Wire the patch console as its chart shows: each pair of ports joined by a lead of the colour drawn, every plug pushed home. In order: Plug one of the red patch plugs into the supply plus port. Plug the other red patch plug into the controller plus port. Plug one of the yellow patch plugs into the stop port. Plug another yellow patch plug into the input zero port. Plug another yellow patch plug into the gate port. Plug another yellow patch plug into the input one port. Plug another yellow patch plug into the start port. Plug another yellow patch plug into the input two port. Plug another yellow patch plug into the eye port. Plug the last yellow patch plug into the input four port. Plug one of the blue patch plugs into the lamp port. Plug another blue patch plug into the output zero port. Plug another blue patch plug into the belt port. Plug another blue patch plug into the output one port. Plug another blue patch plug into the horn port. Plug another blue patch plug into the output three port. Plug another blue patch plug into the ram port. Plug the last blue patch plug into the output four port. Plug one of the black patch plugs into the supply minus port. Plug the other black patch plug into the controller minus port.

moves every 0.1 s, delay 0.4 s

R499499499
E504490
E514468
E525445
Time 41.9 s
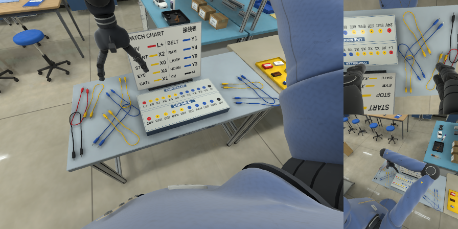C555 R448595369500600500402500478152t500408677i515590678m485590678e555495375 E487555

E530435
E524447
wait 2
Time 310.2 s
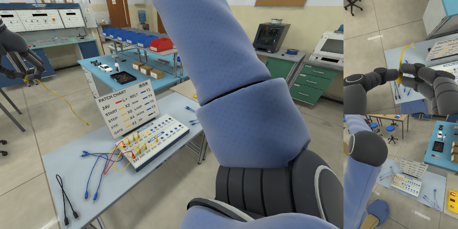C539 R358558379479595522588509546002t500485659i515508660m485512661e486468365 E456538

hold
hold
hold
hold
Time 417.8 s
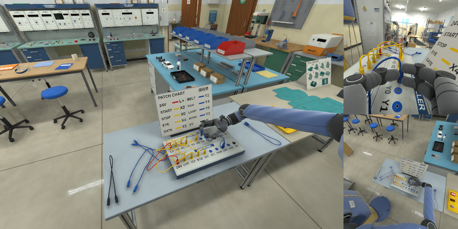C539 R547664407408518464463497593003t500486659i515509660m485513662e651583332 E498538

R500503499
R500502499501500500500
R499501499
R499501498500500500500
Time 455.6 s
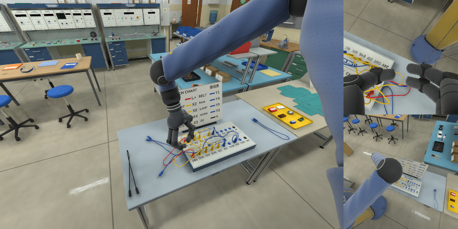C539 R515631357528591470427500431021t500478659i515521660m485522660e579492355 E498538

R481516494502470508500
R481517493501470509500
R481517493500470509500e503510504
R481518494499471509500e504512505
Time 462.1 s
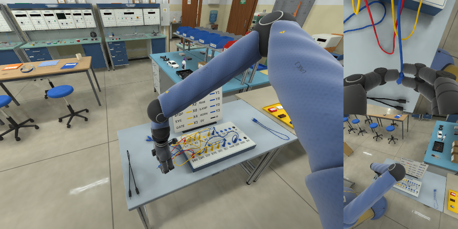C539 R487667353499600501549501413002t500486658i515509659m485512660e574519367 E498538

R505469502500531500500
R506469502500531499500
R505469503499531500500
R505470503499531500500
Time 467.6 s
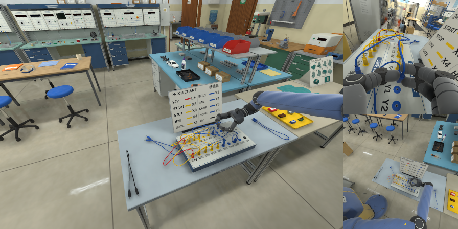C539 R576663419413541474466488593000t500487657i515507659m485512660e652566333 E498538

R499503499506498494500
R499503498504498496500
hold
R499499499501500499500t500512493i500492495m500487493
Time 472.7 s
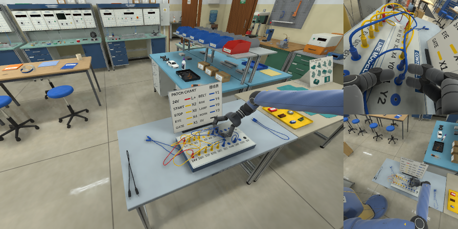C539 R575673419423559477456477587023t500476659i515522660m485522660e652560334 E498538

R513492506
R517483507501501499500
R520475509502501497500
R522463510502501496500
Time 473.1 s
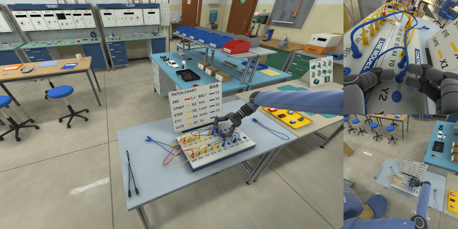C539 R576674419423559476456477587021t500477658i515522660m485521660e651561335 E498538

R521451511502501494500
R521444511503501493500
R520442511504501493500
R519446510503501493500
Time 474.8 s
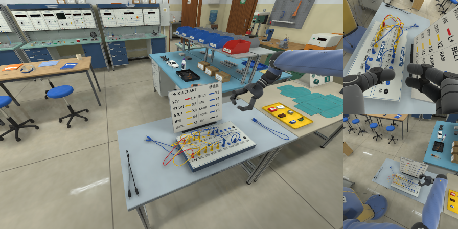C539 R600629432434574486456477587021t500477658i515521660m485521660e653531330 E498538

B513477485
B515472481
B517467478
B520463475
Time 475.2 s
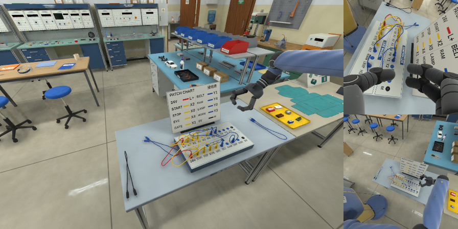C539 R601629432434574486456477587021t500477658i515521660m485521660e654531331 E498538

B522460473
B523457471
B523455470
B524454469
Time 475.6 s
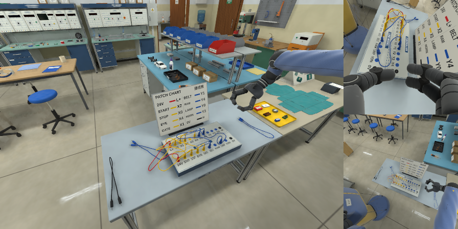C539 R601630432434574486456477587021t500477658i515521660m485521660e653531330 E498538

B524455469
B523456470
B522457471
B522459472
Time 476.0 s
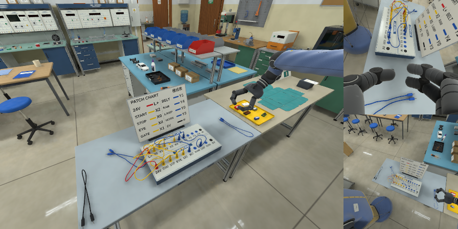C539 R600630432434574486456477587021t500477658i515521660m485521660e657531330 E498538

B520463475
B517467478
B515472481
B513477484
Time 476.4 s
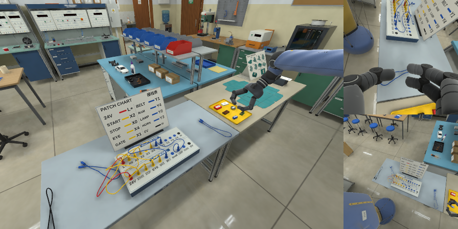C539 R600629432434574486456477587021t500477658i515521660m485521660e653531330 E498538

B509483488
B506489493
hold
hold
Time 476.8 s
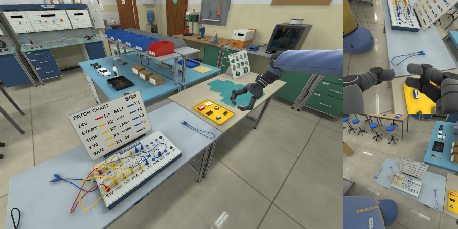C539 R600630431434574486456477587021t500477658i515521660m485521660e654531329 E498538

hold
hold
hold
R493501501501501497500t500497500i500503500m500503500
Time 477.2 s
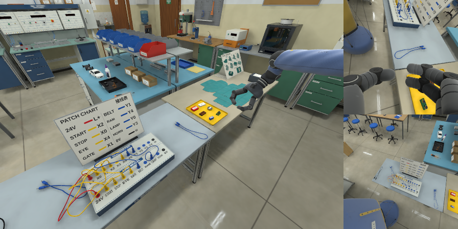C539 R599629432434574486456477587021t500477658i515521660m485521660e652531330 E498538

R483504502503502492500t500489500i500511500m500512500
R469507503505503486500t500485505i500519510m500520510
R457510504506504481500t500481514i500520516m500520516
R447512506508504476500t500480517i500515514m500515514e479486516
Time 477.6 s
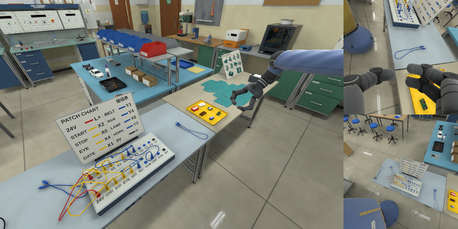C539 R600629432434574486456477587021t500477658i515521660m485521660e653531330 E498538

R440514507510502473500e465480526
R440515507511498473500i500506504m500506504e454481533
R444517505512493475500t500496502i500505502e446483536
R449515504511486479500t500500499
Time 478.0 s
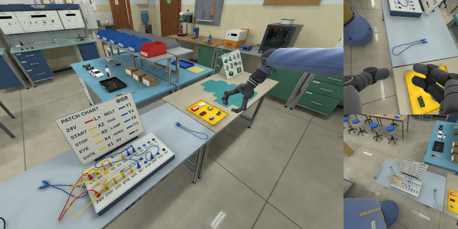C539 R588634434449586493456481588054t500462664i515539669m485539669e652530331 E498538

R455512504510480484500
R462510504508475489500
R468509504506472493500e475504515
R471509504505470496500e486512511
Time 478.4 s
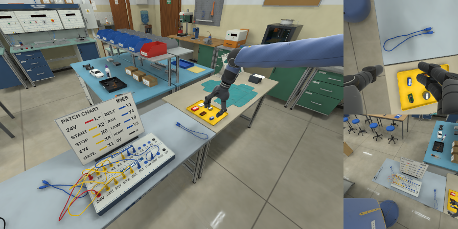C539 R565642438485599507447486583079t500448677i515549678m485549678e634521343 E498538

R473510504504469497500
R473509504503469499500
R471507504502469500500
R472508503501469500500e489511508
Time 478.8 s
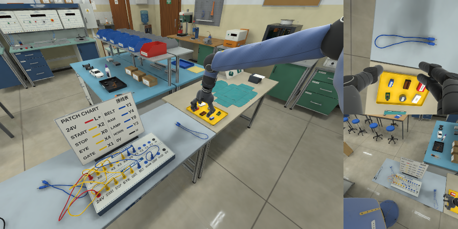C539 R548647440498599516419489557079t500449676i515550678m485550678e618518352 E498538

R473509503501468500500e490517509
R474509503500468501500
R473509504500469501500
R471509505501469500500e477517513
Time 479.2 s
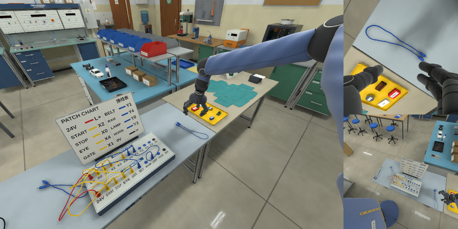C539 R538651442493598518402490518079t500449676i515550678m485550678e612521356 E498538

R472511505501469500500e476519513
R475517504500473500500
R481523503500478500500
R487529501501486501500
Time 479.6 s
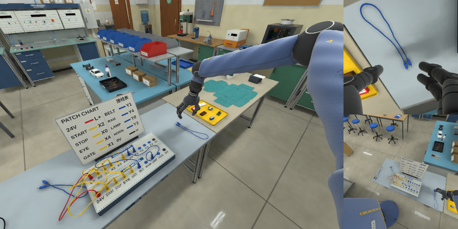C539 R524656444484598512407490464079t500449676i515550678m485550678e605525360 E498538

R494531500501492501500e494533507
R498527499e496533506
R499518500e496523504
R498508499501500500500
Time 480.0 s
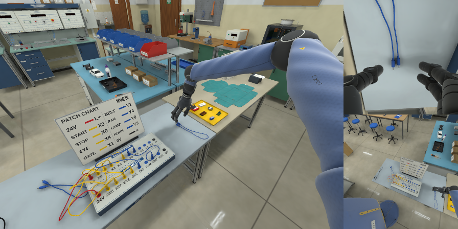C539 R514665446481598505430490430079t500449676i515550678m485550678e594531365 E498538

hold
hold
hold
hold
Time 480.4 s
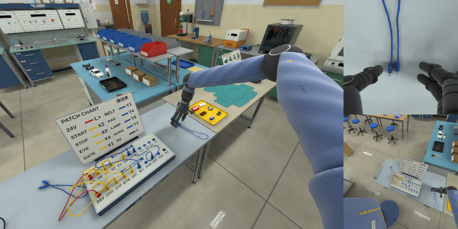C539 R512676447480598503435489425079t500449676i515550678m485550678e592542367 E498538

hold
R500499499
R501498500
hold
hold
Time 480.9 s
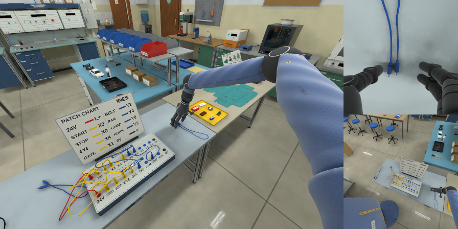C539 R512677447480598504435490425079t500449676i515550678m485550678e593542367 E498538

R499499498
hold
R499499495499500499500
R500499489498500498500
R501500479496500496500
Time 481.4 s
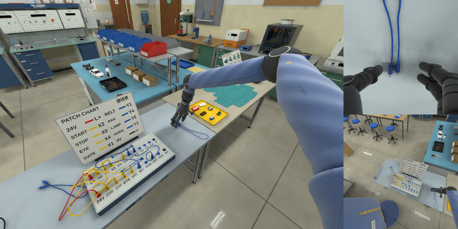C539 R512677447480598504435490425079t500449676i515550678m485550678e593542367 E498538

R503500470494500495500
R503503470494499495500
R502507478496499496500
R500509489497500498500
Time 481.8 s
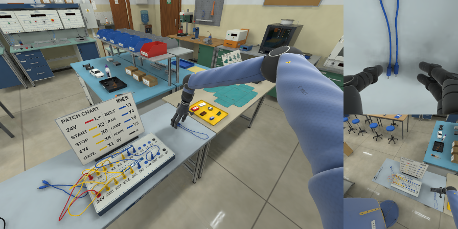C539 R513677445481598503435489425079t500449676i515550678m485550678e593542367 E498538

R500507497498500499500
R500505504
R499501510
R497499515e484503504
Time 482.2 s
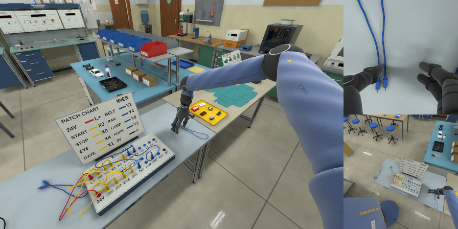C539 R514679434488599496435489425079t500449676i515550678m485550678e592541367 E498538

R494499520t500499501
R493499522
R495499523t500499501
R497499520e485516504
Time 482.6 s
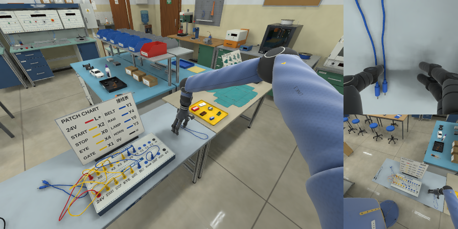C539 R514682435488599494435488425079t500449676i515550678m485550678e589543368 E498538

R499500513t500498500e490519503
R500500507e492515502
R499500503
hold
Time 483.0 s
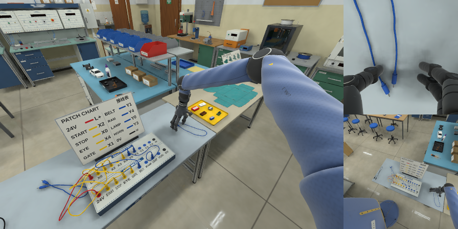C539 R513682445489599494435488425079t500449677i515550678m485550678e580544370 E498538

Rt500499500
hold
hold
Rt500501500i500499500m500499500
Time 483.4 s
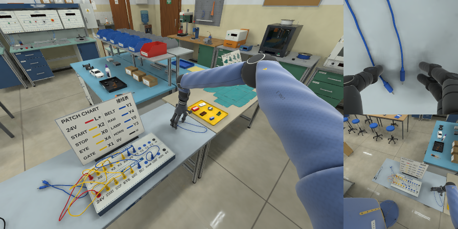C539 R513682449489599494435488425079t500448677i515550678m485550678e578549371 E498538

Rt500509493i500491492m500491491
Rt500512488i500488488m500488487
Rt500512487i500487484m500487484
Rt500512488i500488489m500489489
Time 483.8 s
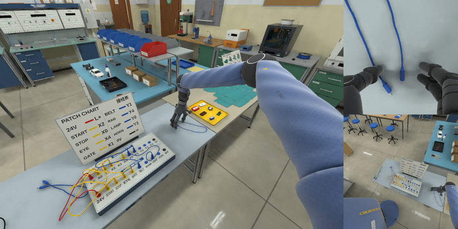C539 R512682449489599494435488425080t500448676i515550678m485550678e578549371 E498538

Ri500489494m500489495
Ri500490498m500490498
Rt500503499i500494499m500494499
Rt500503500i500495500m500495500
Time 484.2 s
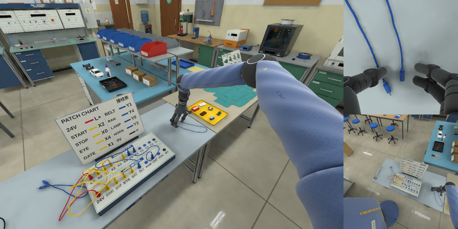C539 R512683449489599494435488425055t500460666i515538666m485537666e578549370 E498538

Rt500506500i500495500m500495500
Rt500506500m500496500
hold
Rt500504500
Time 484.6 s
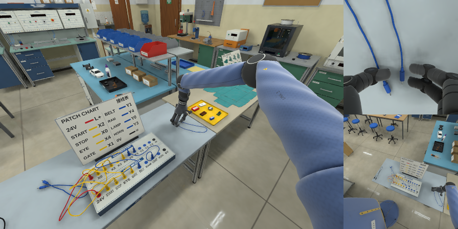C539 R512682449488599494435488425034t500469658i515525660m485525660e578549370 E498538

Rt500499500i500499500m500499500
Rt500502499i500497499m500497499
R500501498502500501500t500500499i500499500m500499500
R500504496504500503500t500502500i500501500m500501500
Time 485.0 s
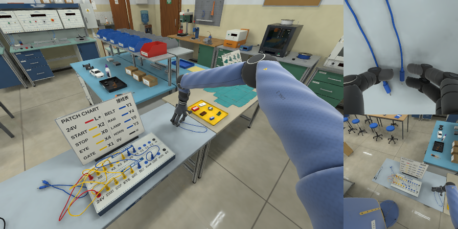C539 R512682449488599494435488425024t500475659i515521660m485521660e578549370 E498538

R499507495505501504500
R499510496507501506500
R498509496506501505500
R499506497
R498503499501500501500
